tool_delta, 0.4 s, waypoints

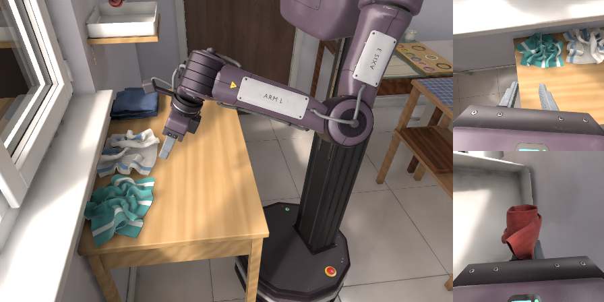R -419 350 1335, -72 70 -5, -69 -72 -5, 10. L -143 516 640, -41 91 0, 9 4 100, 41. Base. Camera 1577, 0 64 77, 100 0 0

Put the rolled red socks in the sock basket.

R498488511500500500496 L499492504504492497497 B500500500
